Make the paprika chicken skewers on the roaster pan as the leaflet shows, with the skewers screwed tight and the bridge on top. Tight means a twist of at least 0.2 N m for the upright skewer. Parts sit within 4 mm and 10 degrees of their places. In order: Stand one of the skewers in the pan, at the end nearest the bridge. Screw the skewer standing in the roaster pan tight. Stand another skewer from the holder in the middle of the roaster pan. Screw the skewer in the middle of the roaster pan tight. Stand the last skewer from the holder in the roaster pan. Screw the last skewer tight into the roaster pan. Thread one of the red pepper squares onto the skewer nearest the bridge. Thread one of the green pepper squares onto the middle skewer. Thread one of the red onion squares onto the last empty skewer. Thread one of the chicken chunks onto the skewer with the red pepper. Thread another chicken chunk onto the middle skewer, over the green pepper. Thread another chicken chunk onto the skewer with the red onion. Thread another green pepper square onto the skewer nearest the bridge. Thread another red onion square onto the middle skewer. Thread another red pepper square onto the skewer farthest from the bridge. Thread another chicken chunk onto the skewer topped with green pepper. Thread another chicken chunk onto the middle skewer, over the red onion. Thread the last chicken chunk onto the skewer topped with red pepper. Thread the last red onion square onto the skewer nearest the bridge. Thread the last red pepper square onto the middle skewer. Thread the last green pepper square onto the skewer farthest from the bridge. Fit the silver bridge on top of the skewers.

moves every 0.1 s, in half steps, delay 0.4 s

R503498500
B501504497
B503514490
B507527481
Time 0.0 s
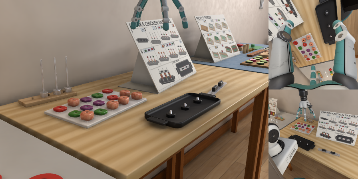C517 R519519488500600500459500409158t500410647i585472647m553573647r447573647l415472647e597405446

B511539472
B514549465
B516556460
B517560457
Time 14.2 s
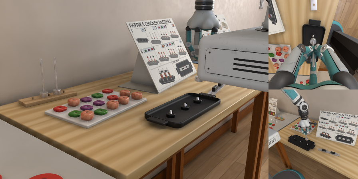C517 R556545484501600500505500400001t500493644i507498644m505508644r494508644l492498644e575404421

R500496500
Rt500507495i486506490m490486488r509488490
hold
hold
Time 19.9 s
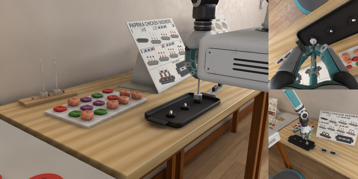C517 R556560483500600500421500561001t500493644i507498644m506507644r495508644l492498644e571410434

R504502501500608500500t500511493r507485489l515504490
R504502499500608500500i483509487m486486486
R506502500500608500500t500512492
R506502500500608500500
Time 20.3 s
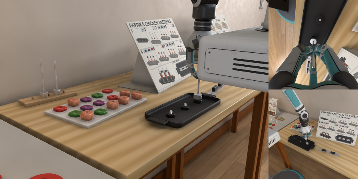C517 R555560483500600500487500599001t500493644i507498644m506507644r495508644l492498644e571410434

R506502500500608500500i483510487
R507502498500608500500
R505502498500608500500
R505502498500608500500
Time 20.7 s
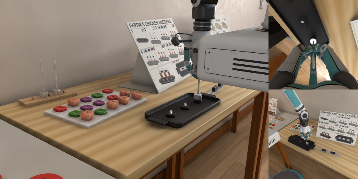C517 R555561483500600500569500572001t500493644i507498644m505507644r495508643l492497644e571410434

R505502498500608500500
R505502498500608500500
R506502496500608500500i484511487r507485490
R506502496500606500500
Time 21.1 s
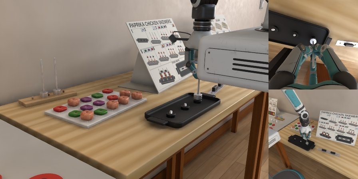C517 R555561483500600500599500511001t500493644i507498644m505507644r495508643l492497644e571410434

R504502495500580500500
R504502495500538500500
hold
hold
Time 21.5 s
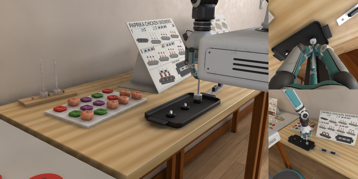C517 R556561483500600500578500437001t500493644i506498643m505507644r494508643l492497644e571410434

Rt500508495i489507492m491490491r505489493l512503493
Rt500502499i497502498m497497498r502497498l504501498
R504500495t500499500i501500500m500501500r500501500l499500500
Rm500501500
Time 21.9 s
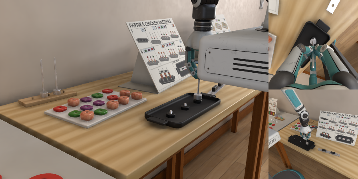C517 R556561483500600500551500414002t500492645i507498644m505507644r494508644l491497645e571410434

Rm500501500r499501500
Rt500500499i500500499m501501500l499500500
Rt500497500i503500500m502503500r497503500l497499500
Rt500491500i509498501m505506501r495506501l492498500
Rt500489501i511497502r496506502l491497501
Ri508497502m504505502r497505502l494498502
Rt500496502m503503502
R500498500t500500501
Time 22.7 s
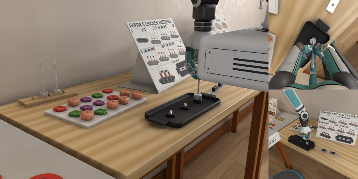C517 R556561483500600500551500414008t500489645i510497644m506510644r492510644l488496645e571410434

R500498500500492500500i501499501r500501501
R500498500500454500500
R502498501500416500500
R503498499500398500500
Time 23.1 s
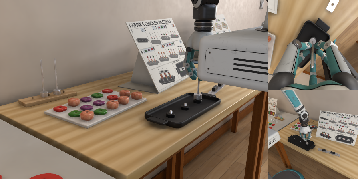C517 R556561483500600500551500414024t500479646i518494646m511515646r488516646l481494646e571410434

R503498499500396500500
R501498498500396500500
R500498500500396500500
R502500501500396500500
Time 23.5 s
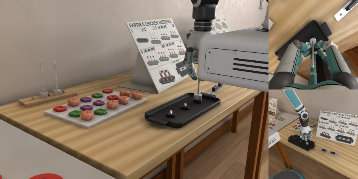C517 R556561483500600500582500442024t500480646i519494647m511516647r488516647l481494647e571410434

R503500499500396500500
R503498499500396500500
R501498498500394500500
R500498500500394500500
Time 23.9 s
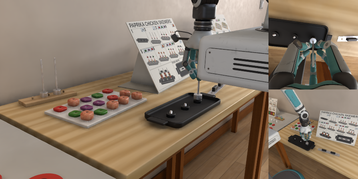C517 R556561483500600500597500525024t500480646i519494647m511516647r488516647l481494647e571410434

R500498500500396500500
R502498501500396500500
R503500499500396500500
R503500499500396500500
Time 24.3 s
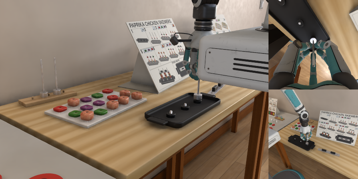C517 R556560483500600500559500581024t500480646i519494647m511516647r488516647l481494647e571410434

R501498498500396500500
R501498498501396498500
R501498498501396498500
R502500501500396500500
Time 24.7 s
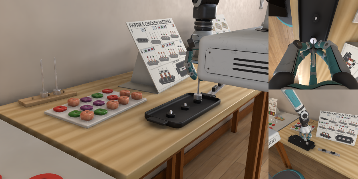C517 R556560483500600500485500599024t500480646i519494647m511516647r488516647l481494647e571410434

R502500501500396500500
R503500499500396500500
R501498498500396500500
R501498498500396500500
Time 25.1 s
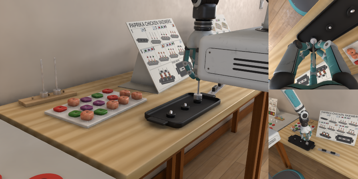C517 R556560483500600500420500560024t500480646i519494647m511516647r488516647l481494647e571410434

R500498500500396500500
R503498499500396500500
R503500499500396500500
R501500498500394500500
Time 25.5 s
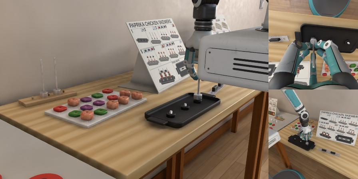C517 R556560483500600500401500487024t500480646i519494647m511516647r488516647l481494647e571410434

R500498500500394500500
R503498499502396501500
R503498499502410501500t500502500i497501500m499498500r502498500l502501500
R501500498500448500500t500506500i494502500m497496500r503496500l506502500
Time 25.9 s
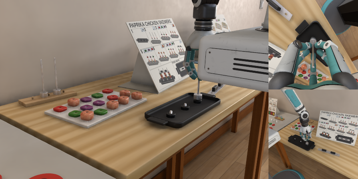C517 R556561483500600499438499421024t500480646i519494647m511516647r488516647l481494647e571410434

R500500500500482500500t500509500i495502500r503496500l505501500
Rt500505500i495502500m497496500r503495500l505501500
Rt500505500i494502500m497496500r503495500l505502500
Rt500501500i498501499m499498499r501498499l502501499
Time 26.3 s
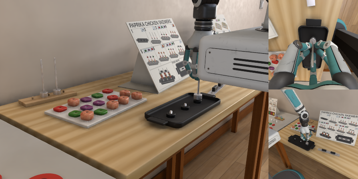C517 R556560483500600500505500400020t500482646i517494647m511515647r489515647l482495647e571410434

Rt500506497i491503495m495493495r505493495l509503495
Rt500501500i497501500m499498500r502498500l503501500
Rt500504498i492502497m496494497r504494497l507502497
Rt500512493i482506488m490486489r511486489l516505489
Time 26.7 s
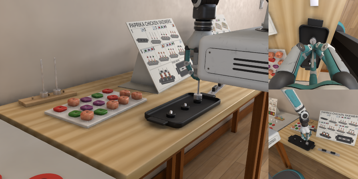C517 R556561483500600500506500400010t500488647i513496647m508511647r492511647l487496647e571410434

R503500499t500520486i472509477m483477478r517477478l526508478
Rt500520486i473509477m484477478r517477477l527509477
R503498499500514500500t500517488i478507482m487481483r515479481l524509481
R503498499500552500500t500518487i476508480m486479481r516477478l525510479
R503498499500586500500t500519486i474508479m485478479r517476477l527511477
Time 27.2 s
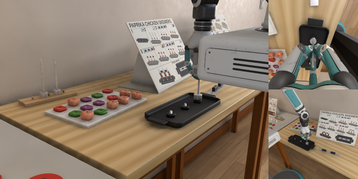C517 R556561483500600500506500400001t500492645i507498645m504507644r495507645l492497645e571410434

R503498499500602500500t500517488i477507482m486480482r515478480l525510480
R503498499500604500500t500519486i474508478m484478479r517476476l527510477
R503498499500604500500r516475476
R502498501500604500500
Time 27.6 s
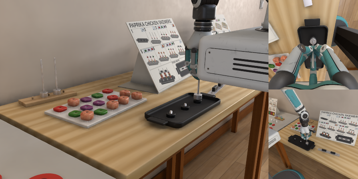C517 R556561483500600500471500404000t500493645i507498644m504506644r495507645l492497644e571410434

R502498501500606500500l527511477
R504498501500606500500
R504498501500604500500
R504498501500604500500
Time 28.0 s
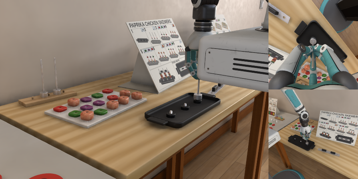C517 R556561483500600500418500443000t500493644i507498644m504507644r495507645l492497645e571410434

R504498501500604500500
R504498501500604500500
R504498501500604500500
R504498501502606501500
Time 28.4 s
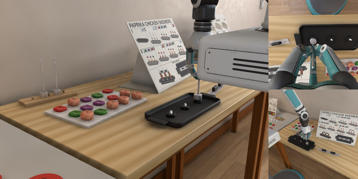C517 R556561483500600500402500518000t500493644i507498644m504507644r495507645l492497644e571410435

R504498499502606501500
R504498499500604500500i474508479r515474476l526511477
R506498500499604502500
R506498500499604502500
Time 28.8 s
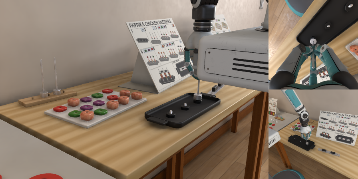C517 R556561483500600500442501581000t500493644i507498645m504507644r495507645l492498644e570410435

R504498499500604500500
R504498499500604500500
R504498499500604500500
R504498499500606500500
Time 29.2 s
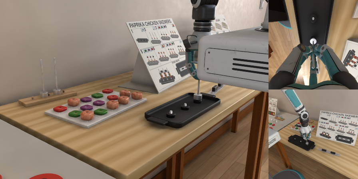C517 R556561483500600500516500599000t500493645i507498645m504506644r495507645l492498644e571410434

R504498499500606500500
R504498499500604500500
R504498499500604500500
R504498499500604500500t500520485m483479479r514474476l526513477
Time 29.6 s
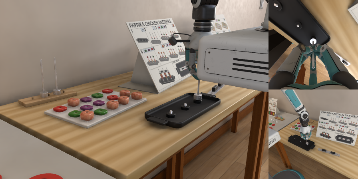C517 R555561483500600500580500559000t500492645i507498645m504506644r495506645l492497644e571410435

R505498498500604500500
R505498498500604500500
R503498497500606500500
R503498499500590500500
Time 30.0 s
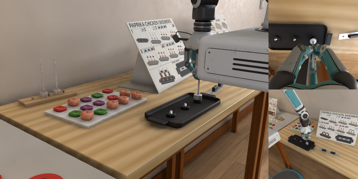C517 R556561483500600500597500476000t500492645i507498645m504506644r495506645l492497644e571410435

R503498499500548500500
R503498499500514500500i475507480l526513477
hold
Rt500516488i480505485m486483484r513479481l521512482
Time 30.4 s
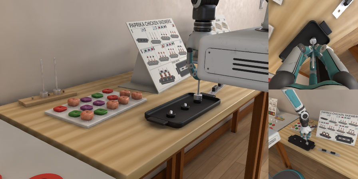C517 R556561483500600500561500421000t500492645i507498645m504506644r494506645l492497645e571410435

Rt500509494i489503492m492490492r508487490l513507491
R503496499t500502499i498501499m498498499r501498499l502501499
Rt500499500i500501500m501500500r500500499l500499500
Ri501500500r499500500
Rt500500499m500500499r500500499l500500499
Rt500500499i501500499m500501499r500500499
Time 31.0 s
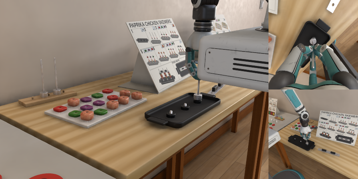C517 R556561483500600500551500414001t500492645i507498645m504507644r493506645l491497645e571410435

Rt500497499i503499499m502503499r498502499l497500499
Rt500491500i510497500m506508500r495507500l492498500
Rt500490501i509497501m506508502r495508501l490497500
Rt500493502r497507502l493498502
Ri504499502
Rm502501501
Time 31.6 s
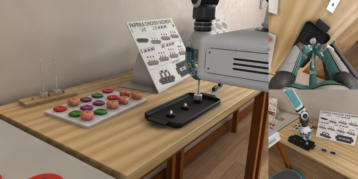C517 R556561483500600500551500414006t500489645i509497645m505509644r492508645l489496645e571410435

hold
hold
R503498499500484500500
R503498499500444500500
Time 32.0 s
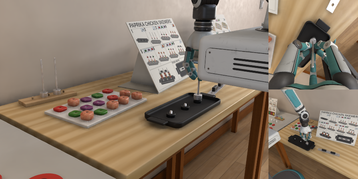C517 R556561483500600500551500414024t500480646i519494647m511516646r488516646l480494647e571410434

R501498498500412500500
R501498498500398500500
R503498499500396500500
R503498499500396500500
R500498500500396500500
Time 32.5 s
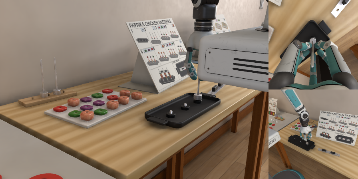C517 R556561483500600500572500431024t500480647i519494647m512516646r488516646l480494647e571410434

R500498500500396500500
R503498499500396500500
R503500499500396500500
R501500498500396500500
